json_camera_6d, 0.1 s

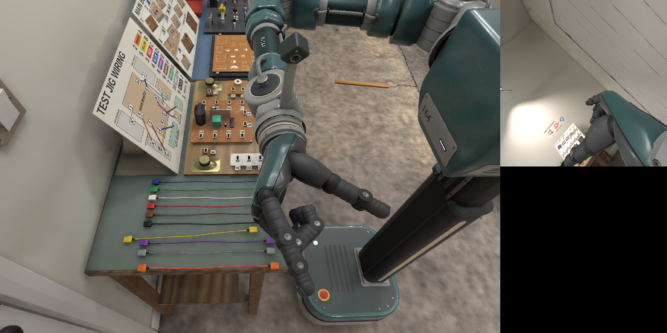R 86 70 275, 66 62 -43, -74 46 -49, 72, tips 15 -12 123, 15 106 124, 6 43 74, -10 40 66, -22 39 60. Base. Camera 1550, 1 -57 -82
{"arm": {"position": [0.086, 0.070, 0.275], "rotation": [0.106, -0.640, -0.761, -0.744, 0.456, -0.488], "gripper": 0.072, "thumb": [0.015, -0.012, 0.123], "index": [0.015, 0.106, 0.124], "middle": [0.006, 0.043, 0.074], "ring": [-0.010, 0.040, 0.066], "little": [-0.022, 0.039, 0.060]}, "base": [0.000, 0.000, 0.000]}

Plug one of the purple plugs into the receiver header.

{"arm": {"position": [0.086, 0.074, 0.324], "rotation": [0.320, -0.632, -0.706, -0.620, 0.423, -0.661], "gripper": 0.072, "thumb": [0.015, -0.012, 0.123], "index": [0.016, 0.106, 0.124], "middle": [0.006, 0.043, 0.074], "ring": [-0.010, 0.040, 0.066], "little": [-0.022, 0.040, 0.060]}, "base": [0.000, 0.000, 0.000]}
